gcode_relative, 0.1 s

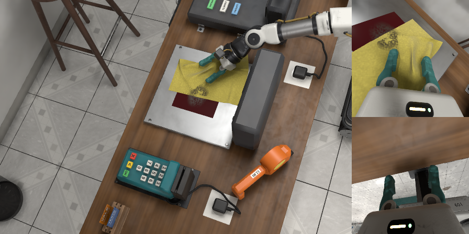R 399 46 53, 0 0 -100, 0 -100 0, 72. L 738 468 30, 66 53 -52, 63 -78 1, 50. Camera 437 1037 1256, 26 -29 -92, -92 -36 -14

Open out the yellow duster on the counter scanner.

T2 G91 G1 X5.0 Y-5.9 Z0.1 A-0.1 B-0.1 C-0.5 S16.0
